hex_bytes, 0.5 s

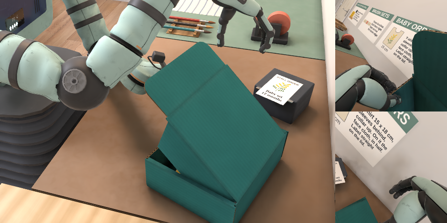R 141 349 634, 6 100 -2, 96 -6 -28, 67, tips 13 0 105, 18 79 105, 3 79 105. L 132 488 697, 78 8 -62, -62 0 -78, 0, tips 14 -32 105, 18 -44 105, 3 -44 105. Base. Camera 642, 0 63 78, 100 0 0

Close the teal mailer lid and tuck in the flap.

90A8527828397FA8012E4800800800800800800800800800800800800800800800FFF7F07FE7FF800800800800800800800800800
